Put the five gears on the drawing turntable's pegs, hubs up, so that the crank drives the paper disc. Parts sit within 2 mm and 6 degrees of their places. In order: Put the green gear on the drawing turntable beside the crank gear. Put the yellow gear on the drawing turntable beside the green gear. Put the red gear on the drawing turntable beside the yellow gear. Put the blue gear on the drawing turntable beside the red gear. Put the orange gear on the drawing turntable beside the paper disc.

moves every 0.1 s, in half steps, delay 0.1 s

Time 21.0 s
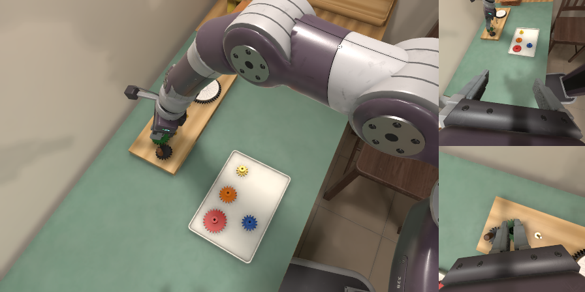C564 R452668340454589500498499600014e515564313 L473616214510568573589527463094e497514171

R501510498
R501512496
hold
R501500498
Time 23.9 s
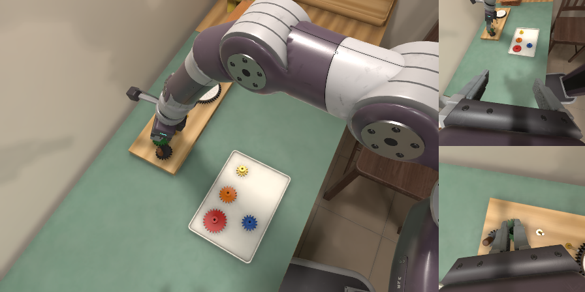C564 R452670341455589506512499599014e514565312 L473616214510568573589527463094e497514171

hold
hold
R502490499
R502478499
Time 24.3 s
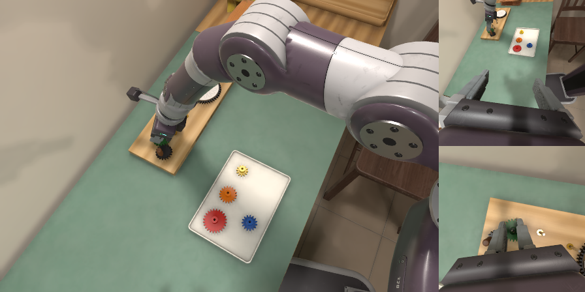C564 R452670340455589505512500599024e514565312 L473616213510568573589527463094e497514171

R513468494
R531468485
R556474476500498500500
R580484467500496500500
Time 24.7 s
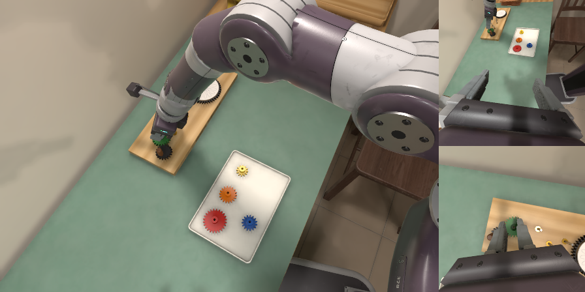C564 R454665339455589505512500599024e514558312 L473616214510568573589527463094e497514171

R595490459500492500503
R602496455501488502500
R601500453499486502503
R601504453499486502500
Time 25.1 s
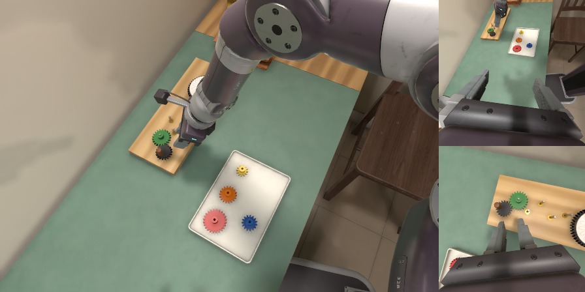C564 R475662330453588503506500600030e525548310 L473616213510568573589527463094e497514171

R599508454499484502500
R598510456499486502500e544498509
R594516457499488502500e541504512
R581522463499492502500e532514512
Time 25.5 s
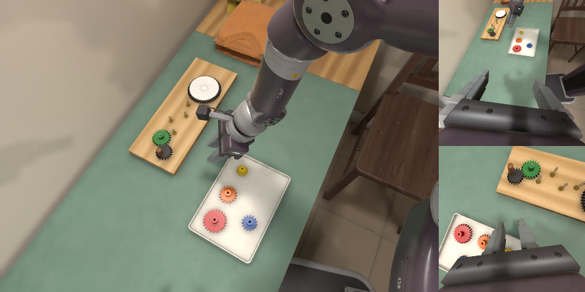C564 R493664321451587498497500600030e533547311 L473616213510568573589527463094e497514171

R561528473500496500503
R539534483
R520532490
R509524495
